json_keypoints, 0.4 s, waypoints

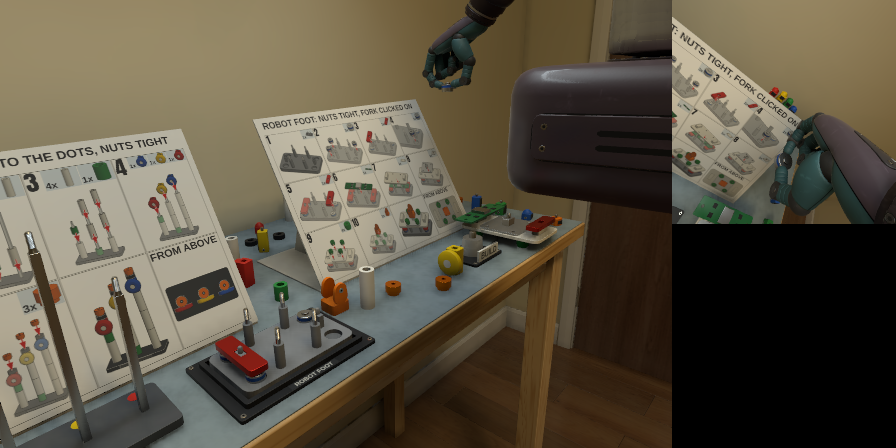R 517 -339 285, 0 -1 -100, 100 0 0, 8, tips 18 30 106, 18 62 108, 6 45 63, -10 42 56, -22 42 51. Base. Camera -7 453 329, 70 -64 -31, -68 -73 -6
{"arm": {"points": [517.4, -338.5, 404.5, 503.1, -339.1, 284.6, 531.4, -339.2, 284.5], "thumb": [17.6, 30.2, 106.5], "index": [17.7, 62.2, 108.2], "middle": [6.5, 44.8, 63.0], "ring": [-10.4, 42.3, 56.0], "little": [-22.0, 42.1, 50.9]}, "base": [0.0, 0.0, 0.000]}

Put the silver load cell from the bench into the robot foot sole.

{"arm": {"points": [493.8, -231.4, 396.2, 484.1, -227.9, 276.2, 502.4, -236.1, 276.2], "thumb": [17.4, 34.2, 103.9], "index": [19.0, 54.8, 105.1], "middle": [6.5, 44.9, 63.0], "ring": [-10.6, 42.5, 55.9], "little": [-21.6, 42.1, 50.7]}, "base": [-0.1, 0.4, 0.000]}
